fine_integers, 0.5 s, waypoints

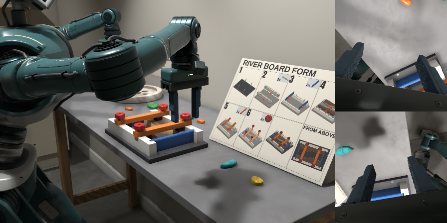R 430 -220 183, 0 0 -100, -93 -36 0, 51. L 296 413 198, 0 0 -100, 92 -39 1, 83. Base. Camera 224 -1055 456, 18 94 -29, 98 -20 -2
43045,-22023,18319,-25913,17753,-17,5140,29571,41297,19778,26152,17311,36,8304,0,0,0

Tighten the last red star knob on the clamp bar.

43063,-22029,18342,-25917,17754,-27,5140,27030,47083,20194,24080,20140,13,9007,16,0,0
